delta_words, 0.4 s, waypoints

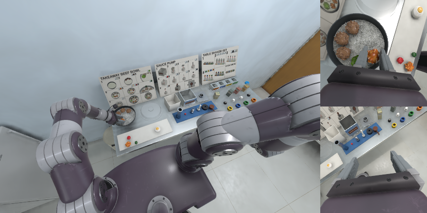R 391 583 265, 7 75 66, 99 -1 -10, 94. L -289 795 420, 46 85 26, 48 0 -88, 35. Base. Camera 884, 0 83 56, 100 0 0

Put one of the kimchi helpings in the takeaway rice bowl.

R right 0 tipaway 0 L right 2 down 20 tipaway 0 close 3 B500500500
